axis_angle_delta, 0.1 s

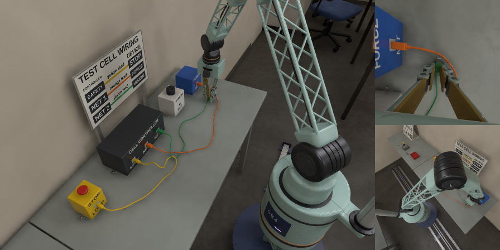R -13 -694 26, 0 0 -100, -49 87 0, 15. Base. Camera 704 252 977, -37 -61 -70, -85 53 -2

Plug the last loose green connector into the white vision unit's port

position: 0.0 0.0 0.4; gripper: 0.0
base: 0.0 0.0 0.0
